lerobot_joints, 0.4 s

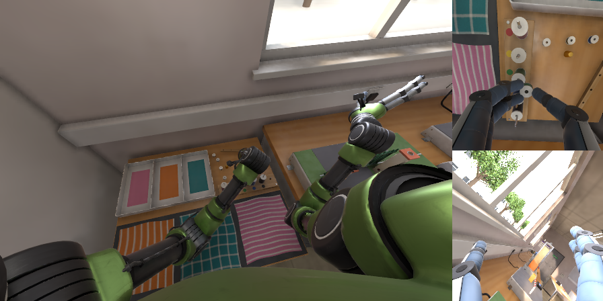R joints 48 14 136 15 -71 30, 463 -636 487, 49 -79 36, -68 -10 72, 126, tips 0 -75 146, 12 74 147, -12 74 147. L joints -55 19 106 -33 -98 -137, 416 -155 134, 0 0 -100, 100 1 0, 11, tips 0 15 144, 12 -14 146, -12 -12 145. Torso joints 599. Base. Head -10 55. Camera 104 -15 791, 56 -10 -82, -17 -98 0
{"right_j1.pos": 47.7, "right_j2.pos": 13.5, "right_j3.pos": 136.2, "right_j4.pos": 14.6, "right_j5.pos": -71.3, "right_j6.pos": 29.5, "right_grip.pos": 100, "right_thumb_x.pos": 0.0, "right_thumb_y.pos": -74.9, "right_thumb_z.pos": 145.6, "right_index_x.pos": 11.5, "right_index_y.pos": 73.7, "right_index_z.pos": 146.7, "right_middle_x.pos": -11.5, "right_middle_y.pos": 73.7, "right_middle_z.pos": 146.7, "left_j1.pos": -55.0, "left_j2.pos": 18.6, "left_j3.pos": 106.0, "left_j4.pos": -32.7, "left_j5.pos": -97.8, "left_j6.pos": -136.7, "left_grip.pos": 9, "left_thumb_x.pos": 0.0, "left_thumb_y.pos": 15.1, "left_thumb_z.pos": 144.4, "left_index_x.pos": 11.5, "left_index_y.pos": -14.5, "left_index_z.pos": 145.8, "left_middle_x.pos": -11.5, "left_middle_y.pos": -12.4, "left_middle_z.pos": 145.2, "t1.pos": 598.7, "forward.pos": 0.0, "left.pos": 0.0, "turn_left.pos": 0.0, "pan.pos": -10.0, "tilt.pos": 55.1}

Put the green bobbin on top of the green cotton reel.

{"right_j1.pos": 47.6, "right_j2.pos": 13.5, "right_j3.pos": 136.2, "right_j4.pos": 14.6, "right_j5.pos": -71.3, "right_j6.pos": 29.5, "right_grip.pos": 100, "right_thumb_x.pos": 0.0, "right_thumb_y.pos": -74.8, "right_thumb_z.pos": 145.6, "right_index_x.pos": 11.5, "right_index_y.pos": 73.6, "right_index_z.pos": 146.8, "right_middle_x.pos": -11.5, "right_middle_y.pos": 73.6, "right_middle_z.pos": 146.8, "left_j1.pos": -57.1, "left_j2.pos": 17.2, "left_j3.pos": 106.5, "left_j4.pos": -33.3, "left_j5.pos": -97.7, "left_j6.pos": -135.2, "left_grip.pos": 0, "left_thumb_x.pos": 0.0, "left_thumb_y.pos": 11.3, "left_thumb_z.pos": 143.3, "left_index_x.pos": 11.5, "left_index_y.pos": -11.4, "left_index_z.pos": 144.8, "left_middle_x.pos": -11.5, "left_middle_y.pos": -9.5, "left_middle_z.pos": 144.2, "t1.pos": 598.7, "forward.pos": 0.0, "left.pos": -0.1, "turn_left.pos": 0.0, "pan.pos": -10.0, "tilt.pos": 55.0}
